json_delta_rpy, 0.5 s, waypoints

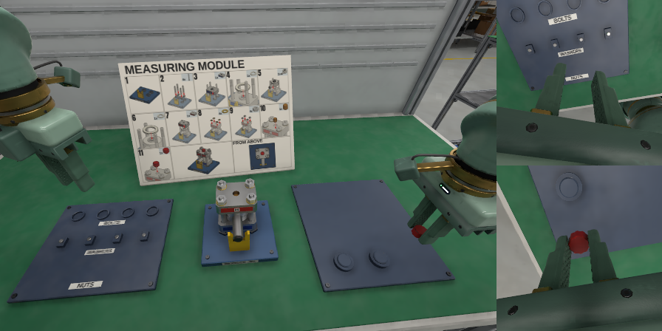R 400 -299 93, 0 0 -100, 100 8 0, 21. L 441 276 175, 0 -1 -100, -34 -94 0, 30. Base. Camera 182 0 435, 75 0 -67, 0 -100 0

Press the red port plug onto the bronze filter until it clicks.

{"right": {"position": {"x": 20.2, "y": 69.9, "z": 60.0}, "rotation": {"roll": -0.1, "pitch": 0.2, "yaw": -0.5}, "grip": 0.00}, "left": {"position": {"x": 0.5, "y": -0.8, "z": 0.5}, "rotation": {"roll": 0.1, "pitch": 0.1, "yaw": 0.2}}, "base": {"forward": 0.2, "left": 0.0, "turn_left": 0.0}}
